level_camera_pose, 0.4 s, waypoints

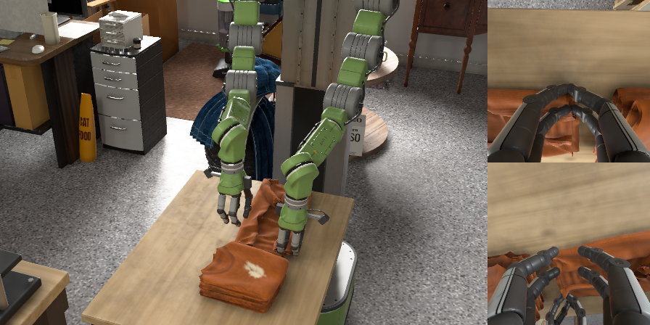R -14 954 1337, 6 100 -5, 46 1 89, 28, tips 18 -22 147, 18 22 147, -18 22 147, -18 -22 147. L 134 1001 1253, -5 100 1, -33 0 -94, 0, tips 19 3 147, 18 -6 148, -18 -4 145, -18 11 147. Base. Camera 1024, 0 50 86, 100 -1 0
R497739584506600495546501589028t500500500i500500500m500500500r500500500 L533750563495600501467500406000t500500500i500500500m500500500r500500500 B500500500

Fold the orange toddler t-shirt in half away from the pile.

R493742576505600497534501594029t500499500i500501500r500501500 Lt500471481i500540471m500534476r500462475
